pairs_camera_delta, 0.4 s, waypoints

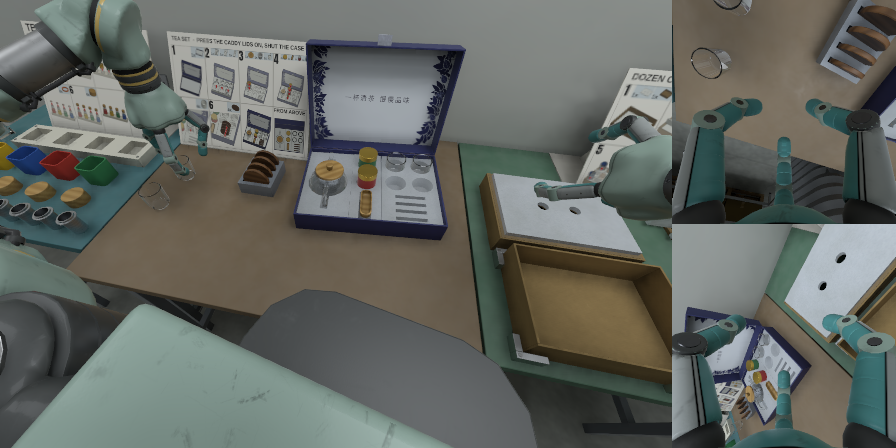R 376 -74 400, 16 -22 96, -16 96 25, 95, tips 0 -56 147, 49 28 147, -48 28 147. L -317 -139 555, 0 60 80, 73 -55 41, 56, tips 0 37 147, 32 -18 147, -31 -18 146. Base. Head 22 52. Camera 522, 0 -61 -79

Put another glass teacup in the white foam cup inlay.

R: position x=+0 y=+0 z=+0 grip=+1 thumb thumb_x=+0 thumb_y=+0 thumb_z=+1 index index_x=+0 index_y=+0 index_z=+0 middle middle_x=+0 middle_y=+0 middle_z=+0 | L: position x=-140 y=+6 z=+32 rotation rx=-0.2 ry=-1.6 rz=-1.3 grip=+1 thumb thumb_x=+0 thumb_y=+0 thumb_z=+0 index index_x=+0 index_y=+0 index_z=+0 middle middle_x=+0 middle_y=+0 middle_z=+0 | base forward=+0 left=+0 turn_left=+0.0 | head pan=+0.1 tilt=+0.0
